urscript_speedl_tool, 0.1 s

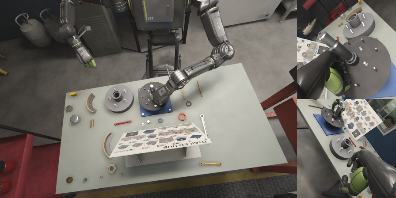R -430 747 577, -1 100 -1, 57 0 -82, 15, tips 17 26 106, 17 68 108, 6 44 74, -10 40 66, -21 39 60. L -27 839 362, 0 100 2, 93 -1 37, 1, tips 18 -35 106, 18 -59 107, 7 -43 67, -9 -40 59, -21 -40 54. Base. Camera 1761, -10 91 40, 99 11 0

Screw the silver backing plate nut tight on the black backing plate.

speedl(in_tool([0.000, 0.000, 0.000, 0.00, 0.00, 0.00]), a=5) # right
rq_move(217) # right
set_thumb([0.000, 0.000, 0.000]) # right
set_index([0.000, 0.000, 0.000]) # right
set_middle([0.000, 0.000, 0.000]) # right
set_ring([0.000, 0.000, 0.000]) # right
set_little([0.000, 0.000, 0.000]) # right
speedl(in_tool([-0.001, -0.005, 0.001, 0.01, 0.03, -0.14]), a=5) # left
rq_move(255) # left
set_thumb([0.001, 0.052, 0.019]) # left
set_index([0.001, -0.038, 0.019]) # left
set_middle([0.000, 0.000, 0.000]) # left
set_ring([0.000, 0.010, 0.006]) # left
set_little([0.000, 0.000, 0.000]) # left
set_base([0.000, 0.000, 0.00])
